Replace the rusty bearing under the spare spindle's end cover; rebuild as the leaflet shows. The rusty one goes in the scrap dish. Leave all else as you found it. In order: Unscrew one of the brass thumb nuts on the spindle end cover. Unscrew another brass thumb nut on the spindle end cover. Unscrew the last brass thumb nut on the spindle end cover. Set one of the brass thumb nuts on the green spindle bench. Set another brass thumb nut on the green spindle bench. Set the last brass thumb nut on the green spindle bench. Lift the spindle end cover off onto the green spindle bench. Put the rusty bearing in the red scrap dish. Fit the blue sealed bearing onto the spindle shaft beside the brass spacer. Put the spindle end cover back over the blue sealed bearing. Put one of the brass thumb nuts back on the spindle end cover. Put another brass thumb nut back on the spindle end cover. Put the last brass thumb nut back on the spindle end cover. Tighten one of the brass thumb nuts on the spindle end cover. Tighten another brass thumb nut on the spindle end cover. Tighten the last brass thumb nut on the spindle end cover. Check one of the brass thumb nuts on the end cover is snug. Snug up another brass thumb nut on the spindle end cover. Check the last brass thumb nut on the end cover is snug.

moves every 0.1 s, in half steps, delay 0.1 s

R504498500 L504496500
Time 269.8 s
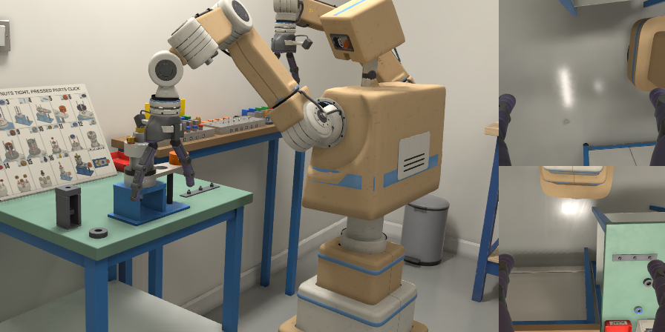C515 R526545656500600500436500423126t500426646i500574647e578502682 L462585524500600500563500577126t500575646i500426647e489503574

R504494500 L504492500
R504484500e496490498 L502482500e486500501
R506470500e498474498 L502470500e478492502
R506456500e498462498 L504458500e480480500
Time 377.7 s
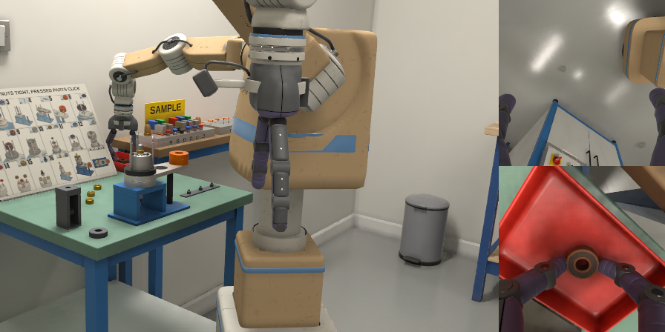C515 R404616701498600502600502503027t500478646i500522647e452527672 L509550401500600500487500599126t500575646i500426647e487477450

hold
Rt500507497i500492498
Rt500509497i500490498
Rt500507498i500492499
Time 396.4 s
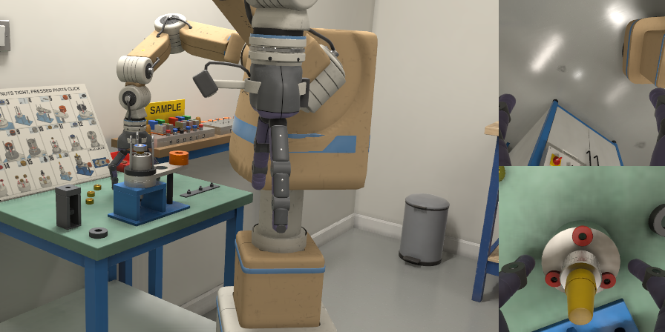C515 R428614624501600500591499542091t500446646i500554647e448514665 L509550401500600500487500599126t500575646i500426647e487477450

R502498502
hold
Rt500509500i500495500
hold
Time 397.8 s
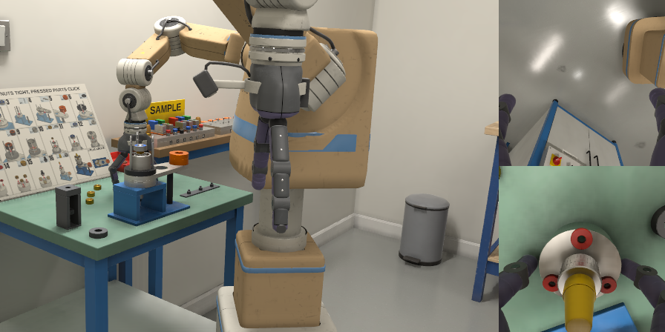C515 R428614625501600500591500542076t500450646i500543647e448514665 L509550401500600500487500599126t500575646i500426647e486477450

Rt500524497i500466492
Rt500522497
Rt500525496i500464490
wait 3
R502484502
R502468502
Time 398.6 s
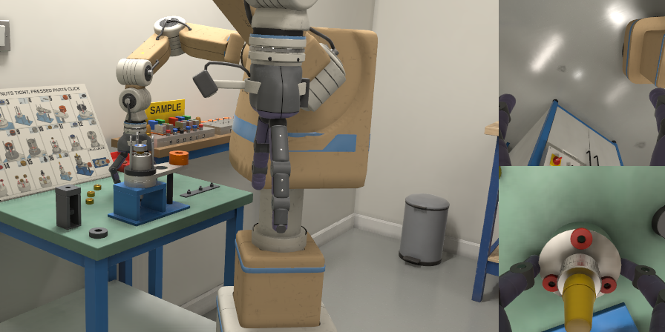C515 R428614625501600500591499542069t500455646i500541647e448514666 L509550401500600500487500599126t500575646i500426647e486477450

R500450500
R502440500
R500456500
R502482502
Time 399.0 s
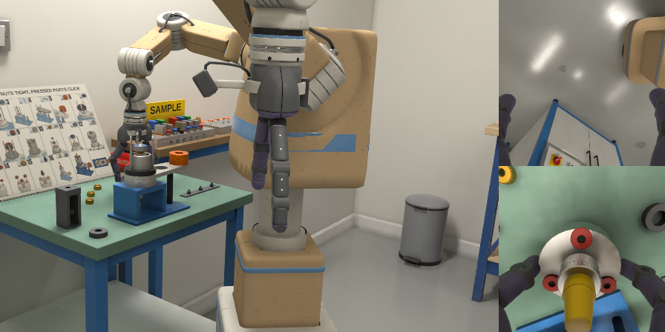C515 R428606625500600500591500542069t500455646i500541647e450509667 L509550401500600500487500599126t500575646i500426647e486477450

hold
hold
R502466500
R502434500
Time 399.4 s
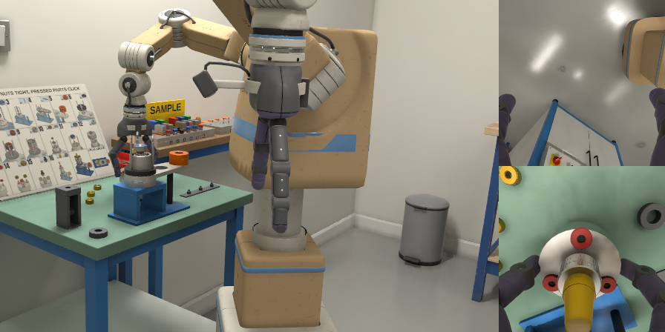C515 R428604625500600500591500542069t500455646i500541647e450509667 L508550401500600500487500599126t500575646i500426647e486477450

R502408498
R504392494e523432494
R507384487e525420484
R510388477e526418472
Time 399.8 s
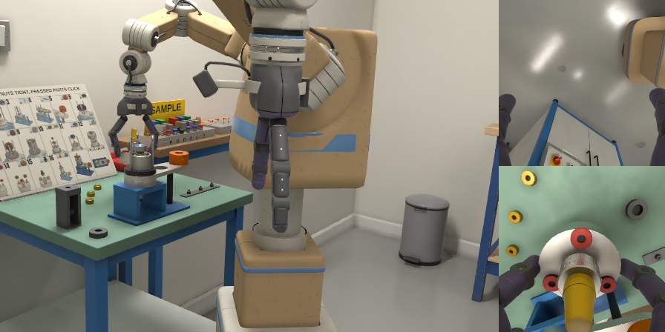C515 R428584624500600500591500542069t500455646i500541647e455494667 L509550401500600500487500599126t500575646i500426647e487477450

R513392459e523420460
R519404443500502498500e520422445
R524418424e513430433
R527436410e504446426
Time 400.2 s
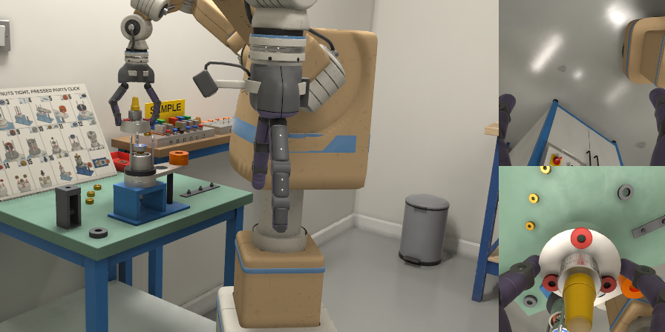C515 R431564614500600500591500541069t500455646i500541647e460478658 L509550401500600500487500599126t500575646i500426647e486477450

R530452398500500500500e494462419
R530466396e491476417
R530482400e488486419
R527498414e486496427
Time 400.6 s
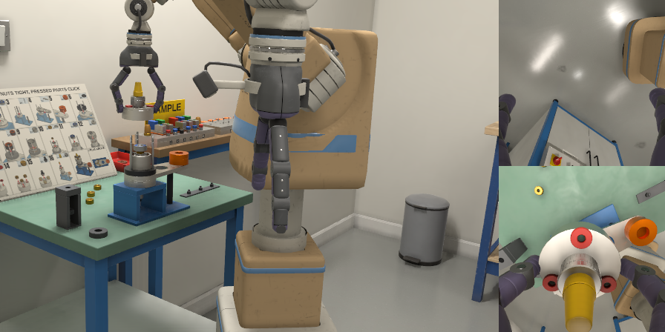C515 R437555593500600501591500541069t500455646i500541647e459472640 L509550401500600500487500599126t500575646i500426647e486477450

R520520445e482508452
R510534481e480518480
R502524500e486514497
Re496506500
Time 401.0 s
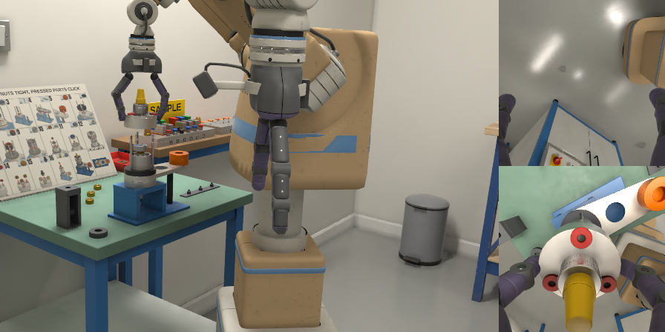C515 R440559582500600501591499541069t500455646i500541647e456474634 L509550401500600500487500599126t500575646i500426647e486477450

hold
hold
R504498502500502500500
R504504502500504500500
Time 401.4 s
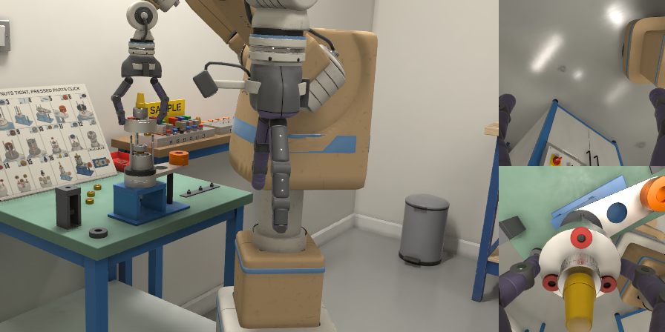C515 R440561583500600500591500541069t500455646i500541647e455475634 L509550401500600500487500599126t500575646i500426647e487477450

R502506502
R502506502
R502508502
R504508502
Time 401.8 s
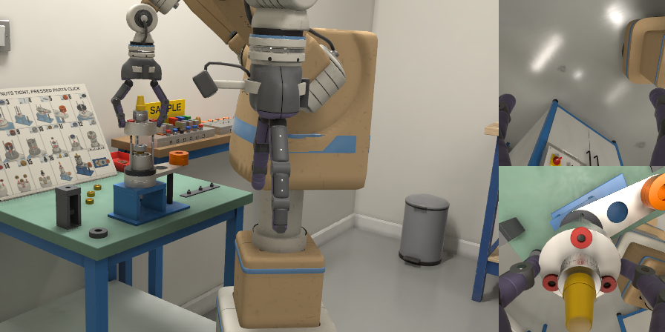C515 R440563582501600500592499540069t500455646i500541647e454476634 L509550401500600500487500599126t500575646i500426647e487477450

R504504502
hold
hold
R502496502
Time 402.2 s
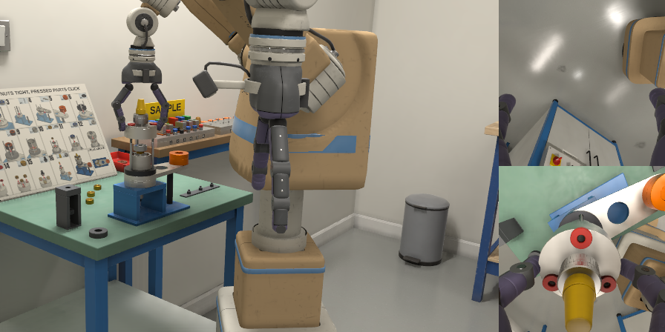C515 R440564583501600500592499540069t500455646i500541647e454477634 L509550401500600500487500599126t500575646i500426647e487477450

R502498502
R502506502
R502516502
R502522502
R502522502
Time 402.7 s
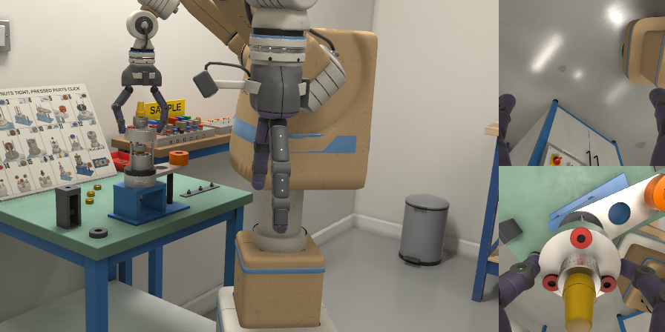C515 R440567583501600500592499540069t500455646i500541646e452479633 L509550401500600500487500599126t500575646i500426647e487477450

R502522502
R502522502
R504522502
R502520500
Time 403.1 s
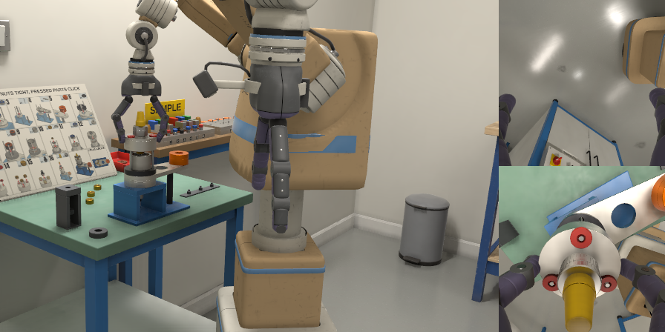C515 R440573583501600500592499540069t500455646i500541646e450482633 L509550401500600500487500599126t500575646i500426647e487477450

R502512500
hold
hold
R502500502500500500500t500518498i500473495
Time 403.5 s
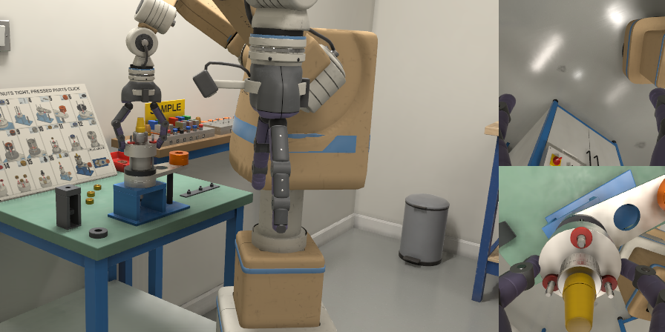C515 R440575582500600500592499540069t500455646i500541646e449483632 L509550401500600500487500599126t500575646i500426647e487477450

Rt500506500i500490499
Rt500499500i500501500
Rt500497500i500503500
Rt500495500i500504500
Rt500489500i500512500
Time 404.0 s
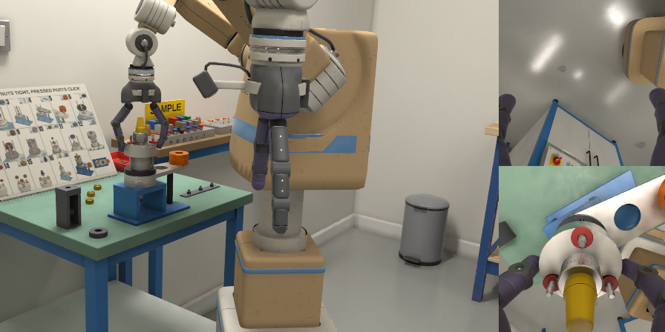C515 R440576582501600501592499540076t500452646i500544646e449483632 L509550401500600500487500599126t500575646i500426647e486477450

Rt500492500i500512500
Rt500496500i500508500
Ri500502500
Rt500501500
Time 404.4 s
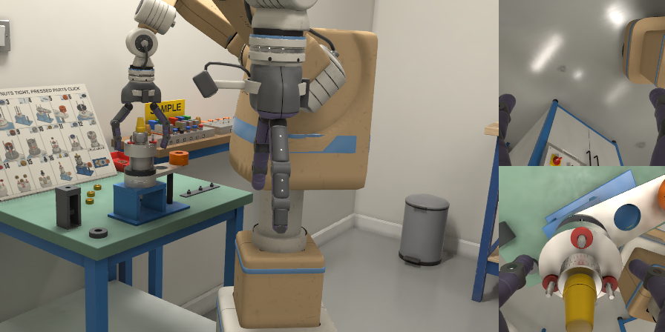C515 R440576582501600501592499540093t500445646i500555647e449483632 L509550401500600500487500599126t500575646i500426647e486477450

R502492502
R502472502
R502450502e522468502
R504430504
R504422502
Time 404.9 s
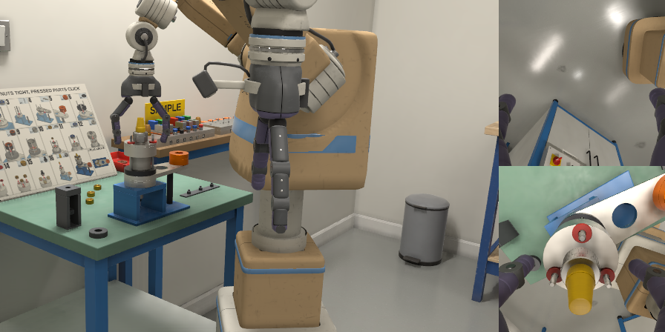C515 R440570582500600500592499540092t500445646i500554647e451480633 L508550401500600500487500599126t500575646i500426647e486477450

R502434502
R502456502
R502478502
hold
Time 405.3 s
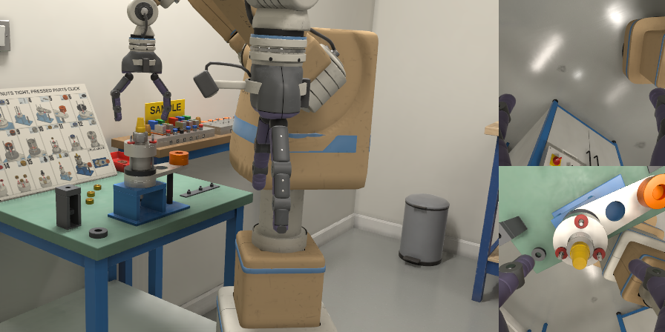C515 R440558583500600500592500540092t500445646i500554647e457473634 L509550401500600500487500599126t500575646i500426647e486477450

hold
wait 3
R502500504
hold
hold
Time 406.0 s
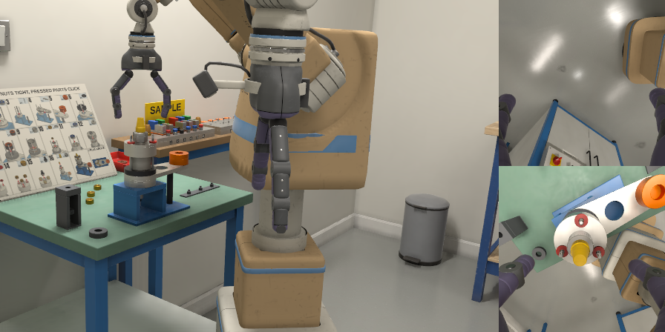C515 R440557583501600501592499540092t500445646i500554647e457473634 L509550401500600500487500599126t500575646i500426647e486477450

hold
R486514519500490500500t500511500i500488500
R467532535500480500500t500512500
R450548548500472500500i500488500
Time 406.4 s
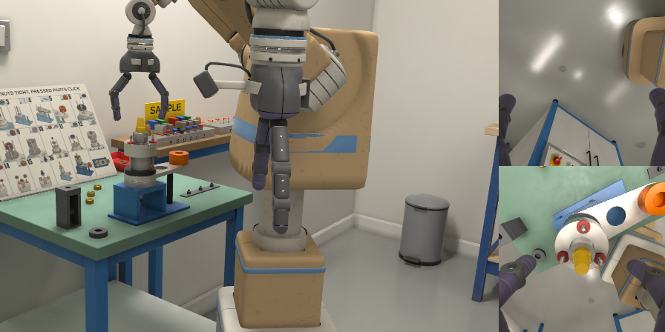C515 R437560586501600501589499546077t500453646i500547647e455475636 L509550401500600500487500599126t500575646i500426647e486477450

R441558555500468500500t500505500i500488500
R439562557500466502500t500503500i500488500
R439562555500466502500t500504500i500488500
R439566557500464502500t500509500i500488500
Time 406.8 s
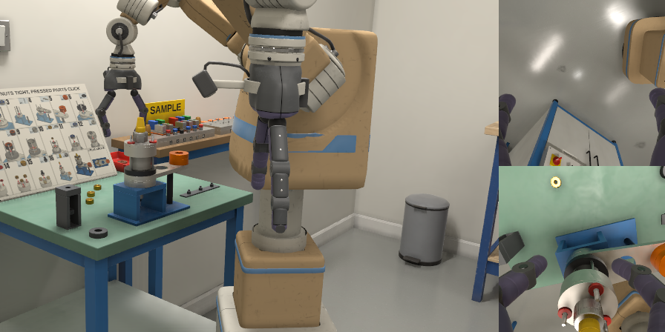C515 R425572595501600501577499564060t500458646i500535647e452480640 L508550401500600500487500599126t500575646i500426647e486477450

R439566559500464502500t500512500i500495500e474552520
R439566559500464502500t500512500i500495500e470566524
R439566559500466502500t500501500e472570522
R437568557500466504500t500509498i500480495e475572516
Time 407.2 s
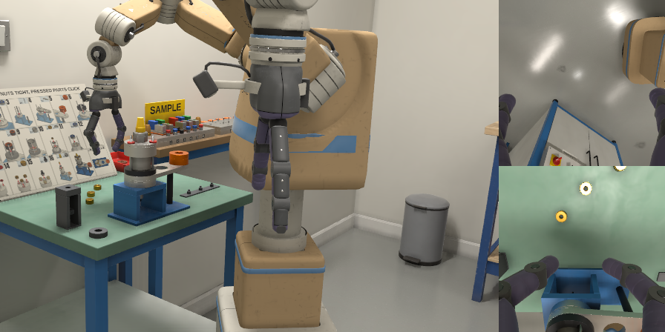C515 R410588609502600501555499583039t500471646i500527647e445495645 L509550401500600500487500599126t500575646i500426647e487477450

R444570554500466504500t500505500i500497500e477568506
R459568541500472502500t500516496i500480493e482560501
R476564526500480502500t500501501i500507502e484560497
R489540513
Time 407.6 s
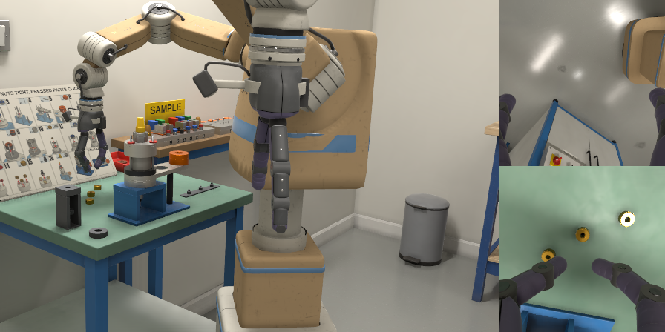C515 R401603617501600501537499593014t500481644i500512643e441508646 L509550401500600500487500599126t500575646i500426647e487477450

hold
hold
hold
hold
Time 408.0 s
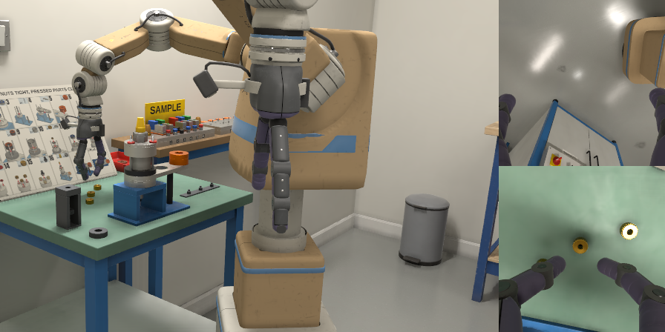C515 R400605617500600501537499593030t500476646i500523647e440510647 L509550401500600500487500599126t500575646i500426647e487477450

hold
R502498500
hold
R502496500
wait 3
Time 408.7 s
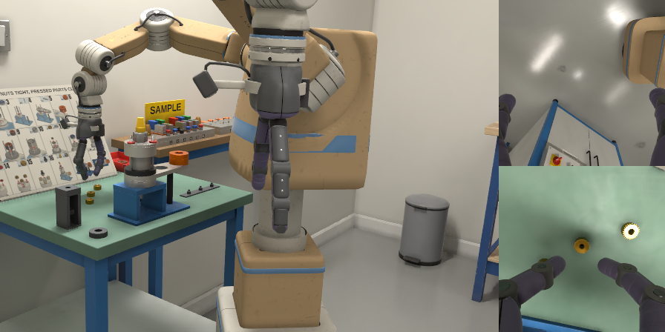C515 R400604617500600501537499593031t500476646i500523647e440510647 L509550401500600500487500599126t500575646i500426647e487477450

R502518502
R502536500
R502544502
R502542502
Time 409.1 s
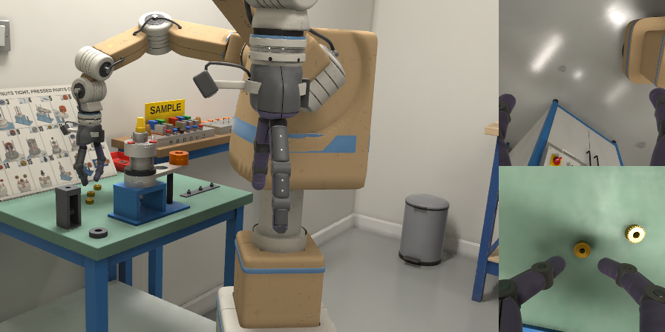C515 R400609617500600501537499593031t500476646i500523647e440512646 L509550401500600500487500599126t500575646i500426647e487477450

R504538504
R502528504
R502516504
hold
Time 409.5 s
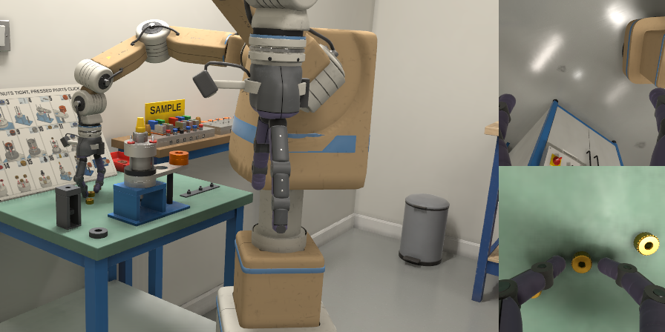C515 R400617617500600501537499593031t500476646i500523647e439518645 L509550401500600500487500599126t500575646i500426647e487477450

hold
hold
Rt500505500i500495500
hold
Rt500505500
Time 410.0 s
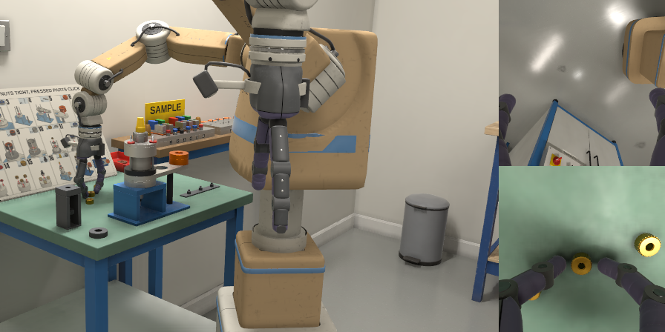C515 R400617617500600501537499593028t500478646i500522647e439518645 L509550401500600500487500599126t500575646i500426647e487477450

Rt500505500i500495500
Rt500505500i500495500
Rt500505500i500495500
Rt500501500i500498500
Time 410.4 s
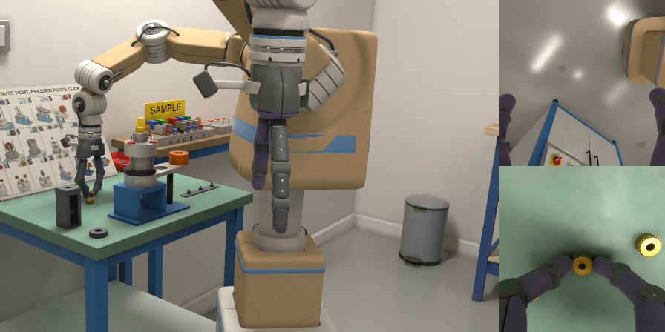C515 R400617617500600501537499593017t500483646i500517647e439518645 L509550401500600500487500599126t500575646i500426647e487477450

Rt500504499i500494498
Rt500508496i500488495
Rt500511495i500484493
hold
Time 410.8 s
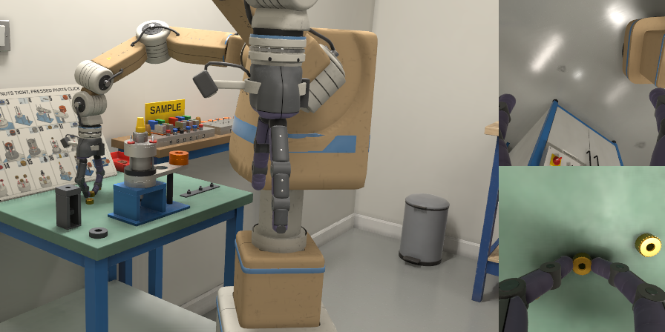C515 R400617617500600501537499593014t500484646i500516646e439518645 L509550401500600500487500599126t500575646i500426647e487477450

Rt500510496i500485494
hold
hold
R502484502
R502468502
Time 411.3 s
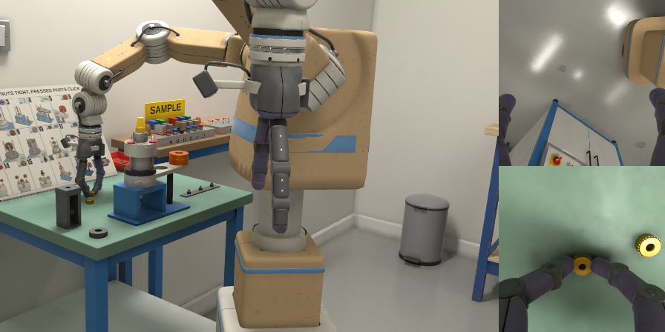C515 R400617617500600501537499593013t500485645i500515646e439518645 L509550401500600500487500599126t500575646i500426647e487477450

R504452500
R504448502
R504464502
hold
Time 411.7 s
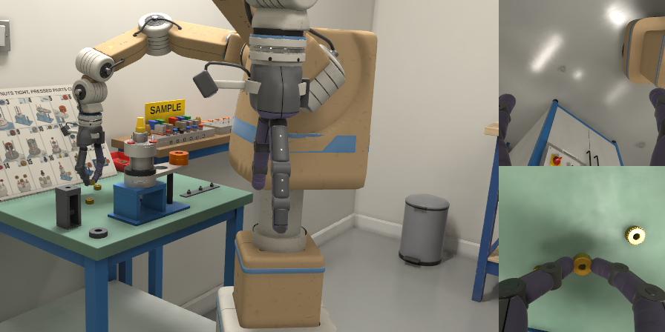C515 R400608617500600501537499593013t500485645i500515646e440512647 L509550401500600500487500599126t500575646i500426647e487477450

hold
hold
R504466498500488500500
R508434495500476500500
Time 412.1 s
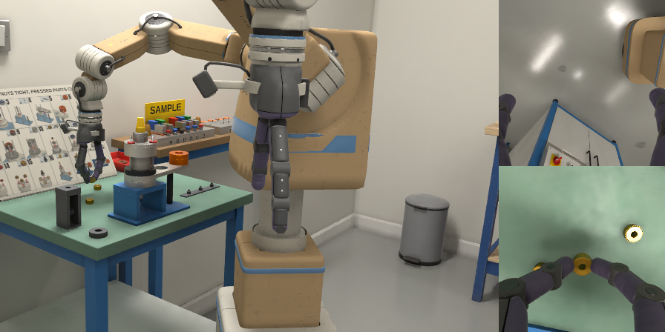C515 R401607617500600501536499593013t500485645i500515646e440512647 L508550401500600500487500599126t500575646i500426647e487477450

R517418485500466500500
R526418476500462500500
R533424467500462498500
R537430461500462498500
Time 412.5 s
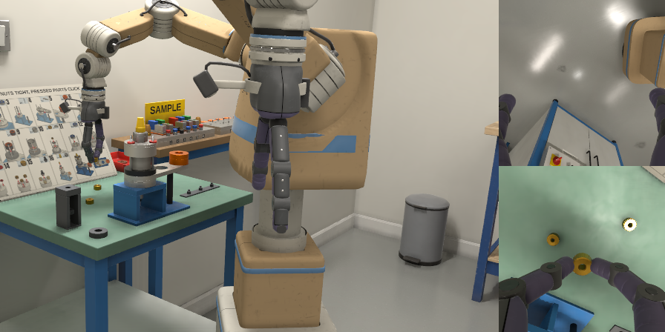C515 R404591613499600501512499599013t500485645i500515646e443502647 L509550401500600500487500599126t500575646i500426647e487477450

R542434453500460498500
R546436452500460498500
R550436446500460498500
R553438444500460500500
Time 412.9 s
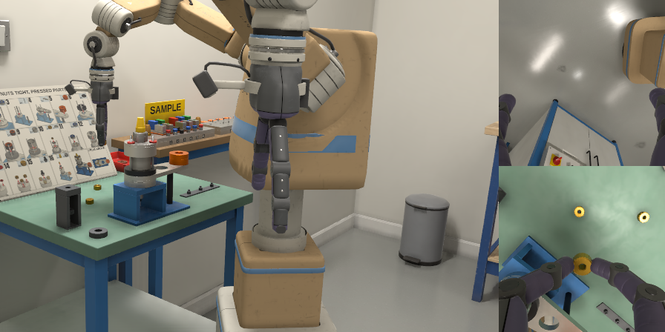C515 R414575601499600501480499598013t500485645i500515646e446490643 L509550401500600500487500599126t500575646i500426647e487477450

R553440444498460500500e521452468
R551442444498460498500e527444460
R551444444500460498500e528448456
R550450446500460498500e525462460
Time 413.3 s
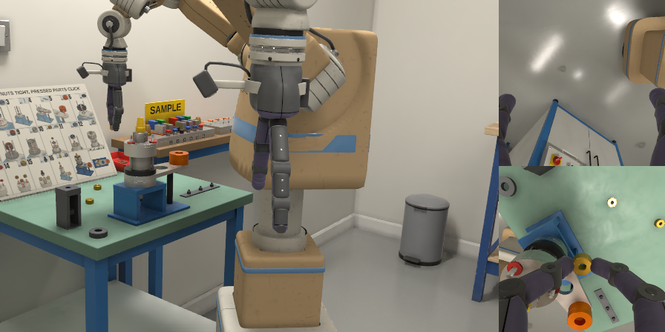C515 R423565590499600501455499589013t500485645i500515646e450481638 L509550401500600500487500599126t500575646i500426647e486477450

R546458452498460498500
R542468455498462498500
R537484461500462500500
R531504468500462500500
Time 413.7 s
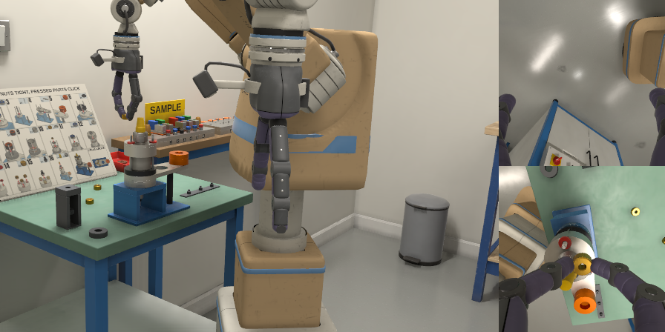C515 R433557579499600500431499573013t500485645i500515646e455474631 L509550401500600500487500599126t500575646i500426647e486477450

R519528483500472500500
R508542495498482498500
R502528502
R502510504
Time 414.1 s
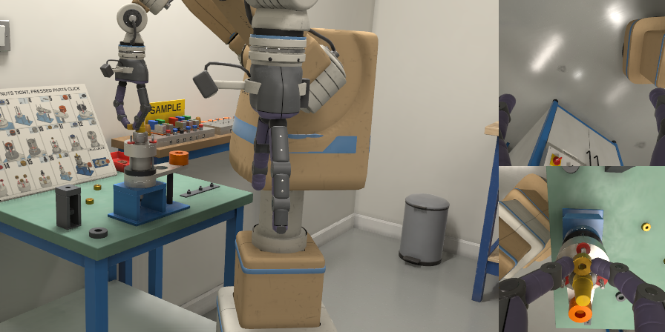C515 R436564576500600500419500559013t500485645i500515646e453477627 L508550401500600500487500599126t500575646i500426647e486477450

hold
R504496502500500502500
R502496502
R500498502
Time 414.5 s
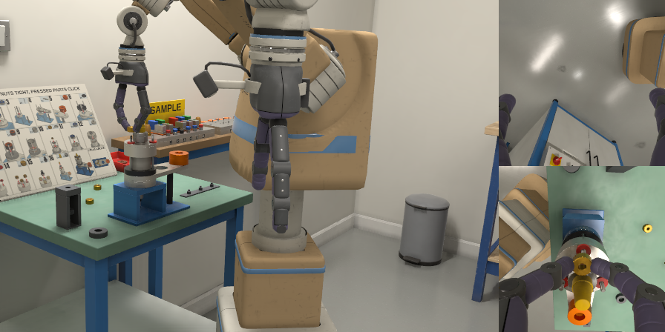C515 R436564576499600500419499559013t500485645i500515646e453477627 L509550401500600500487500599126t500575646i500426647e487477450

R500502502
R500506502
R500508504
R500508504
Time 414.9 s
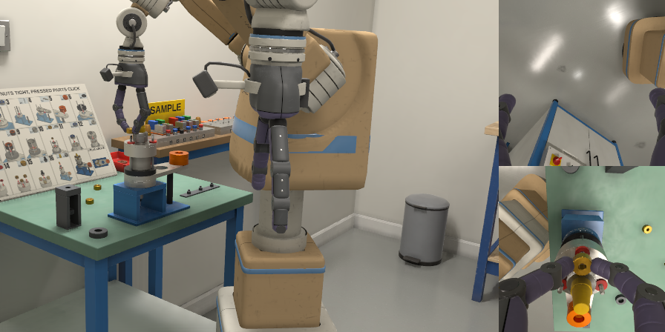C515 R435565576499600500419499559013t500485645i500515646e453477627 L509550401500600500487500599126t500575646i500426647e486477450

R502508502
R504510502
R504512502
R502512502
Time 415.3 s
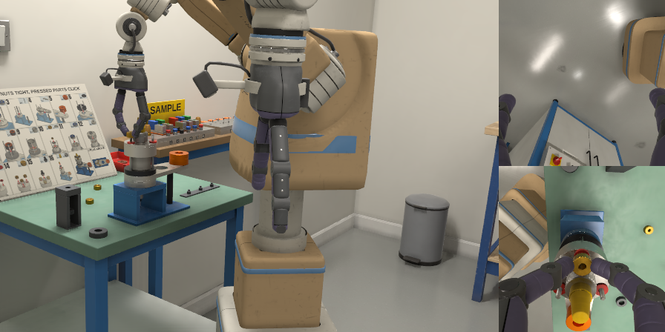C515 R435567576499600500419499559013t500485645i500515646e452478627 L509550401500600500487500599126t500575646i500426647e486477450

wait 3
Rt500508498i500488496
Rt500503499i500496499
Rt500499500i500501500
Rt500497500i500503500
Rt500495500i500505500
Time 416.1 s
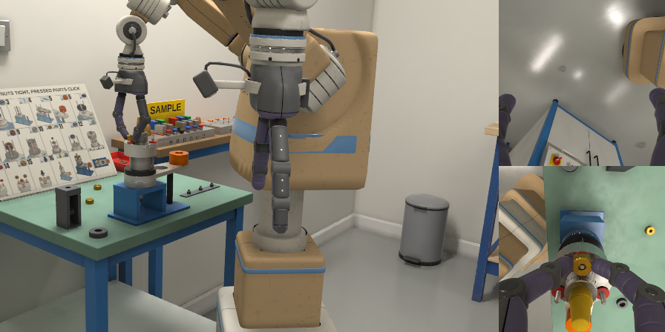C515 R435569576499600500419499559016t500483646i500516646e451479627 L509550401500600500487500599126t500575646i500426647e487477450

Rt500492500i500508500
Ri500506500
Rt500496500
R502492502500502500500
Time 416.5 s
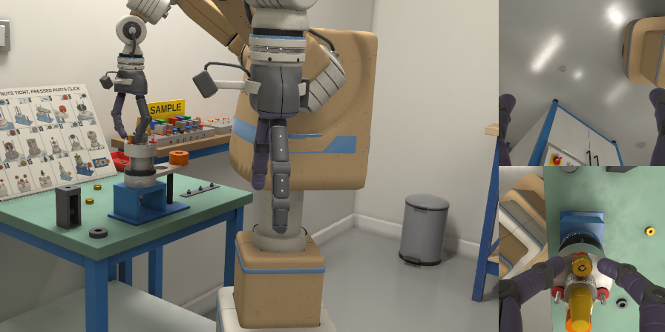C515 R435569576499600500419499559031t500476646i500523646e451479627 L509550401500600500487500599126t500575646i500426647e487477450

R500472502500508500500
R496454504500516500500
R483460507500524500500
R471482508500532500500
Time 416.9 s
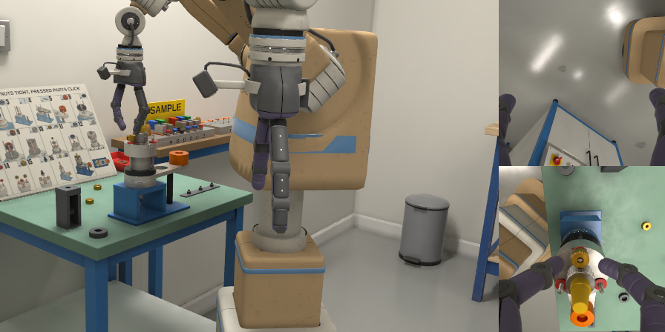C515 R434563576499600500424499565032t500475646i500524646e453477627 L509550401500600500487500599126t500575646i500426647e486477450

R457510509500536500500
R447530510500536500500
R443546513500536500500
R442554517500536502500
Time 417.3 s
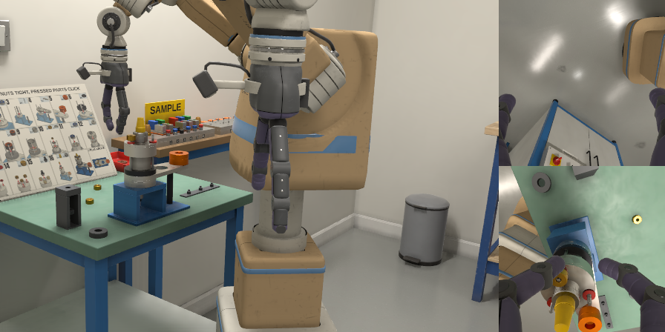C515 R424566577500600500443500582032t500475646i500524646e451480625 L508550401500600500487500599126t500575646i500426647e486477450

R448556524500534502500
R453558530500536502500
R459558541500536502500
R464556547500534502500
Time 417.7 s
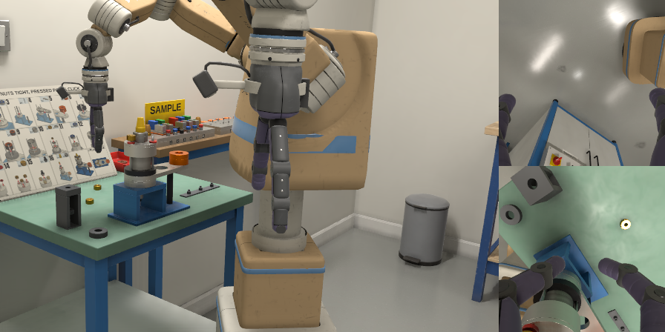C515 R413579582501600501467500594032t500475646i500524646e445489625 L509550401500600500487500599126t500575646i500426647e487477450

R471558556500534502500
R477558560500534502500
R479560563500536502500
R481560559500536502500
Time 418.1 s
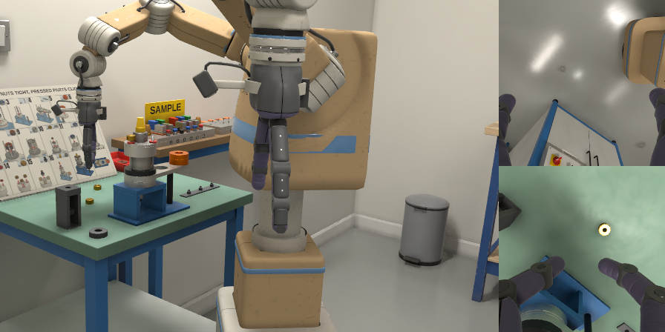C515 R406593595500600501495499600032t500475646i500524646e440501633 L509550401500600500487500599126t500575646i500426647e487477450

R489560543500528502500
R496558526500518502500
R499534510500510502500
hold
